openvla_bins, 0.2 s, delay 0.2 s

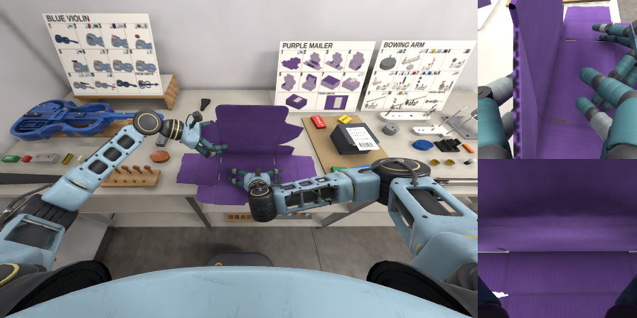R 58 53 606, 0 -25 97, -100 0 0, 112, tips 18 -94 113, 19 95 112, -19 94 113, -19 -95 113. L -64 -59 548, 82 18 55, 13 87 -48, 45, tips 19 30 131, 19 -32 131, -19 -34 132, -19 29 131. Base. Head 0 55. Camera 541, 0 -57 -82

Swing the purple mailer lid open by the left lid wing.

128 128 128 128 128 128 255 128 128 128 128 128 128 128 128 128 128 128 128 126 152 130 153 134 145 112 128 129 128 128 128 128 128 129 128 128 129 128 128 128 128 128 128
